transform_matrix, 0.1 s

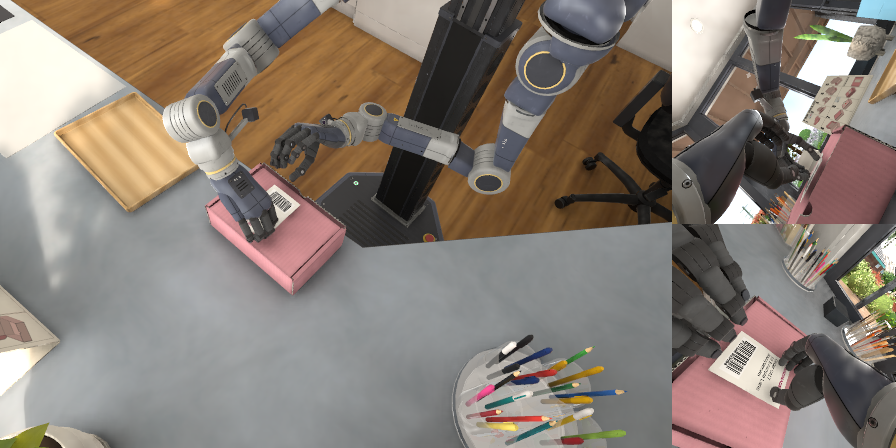R 542 -56 842, 0 0 -100, -3 100 0, 35, tips 15 22 125, 21 72 125, 4 72 126, -13 73 122, -28 74 109. L 430 -84 885, 91 13 -40, -41 47 -78, 40, tips 15 -19 124, 21 -74 125, 4 -74 125, -12 -75 122, -27 -77 110. Base. Camera 808 282 1554, -45 -26 -86, -65 75 11
right matrix: -1.000 -0.029 0.001 0.542 -0.029 1.000 0.003 -0.056 -0.002 0.003 -1.000 0.842; gripper: 0.035; thumb: 0.015 0.022 0.125; index: 0.021 0.072 0.125; middle: 0.004 0.072 0.126; ring: -0.013 0.073 0.122; little: -0.028 0.074 0.109
left matrix: -0.086 -0.407 0.909 0.430 -0.874 0.468 0.127 -0.084 -0.477 -0.784 -0.397 0.885; gripper: 0.040; thumb: 0.015 -0.019 0.124; index: 0.021 -0.074 0.125; middle: 0.004 -0.074 0.125; ring: -0.012 -0.075 0.122; little: -0.027 -0.077 0.110
base: 0.000 0.000 0.000

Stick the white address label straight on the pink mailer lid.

right matrix: -1.000 -0.029 -0.007 0.542 -0.029 1.000 -0.002 -0.058 0.007 -0.002 -1.000 0.847; gripper: 0.041; thumb: 0.015 0.017 0.126; middle: 0.003 0.074 0.126
left matrix: -0.064 -0.461 0.885 0.425 -0.901 0.408 0.147 -0.057 -0.429 -0.788 -0.441 0.901; ring: -0.012 -0.074 0.122
